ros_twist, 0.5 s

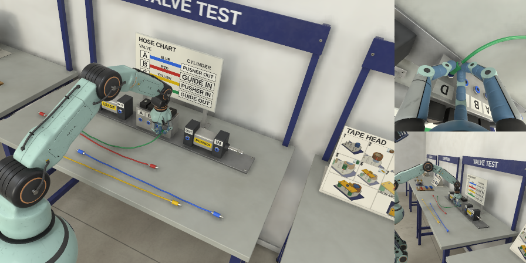R 656 -60 72, 19 6 -98, -24 97 1, 7, tips 0 -17 148, 8 5 146, -6 6 146. Base. Camera -435 -690 1032, 74 30 -60, 45 -89 11

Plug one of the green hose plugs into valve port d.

twist: {linear: {x: 0.001, y: 0.000, z: 0.000}, angular: {x: 0.00, y: 0.00, z: 0.00}}
gripper: {position: 0.000}
thumb: {thumb_x: 0.000, thumb_y: -0.008, thumb_z: 0.013}
index: {index_x: 0.004, index_y: 0.017, index_z: 0.009}
middle: {middle_x: -0.006, middle_y: 0.009, middle_z: 0.006}
cmd_vel: {linear: {x: 0.000, y: 0.000}, angular: {z: 0.000}}
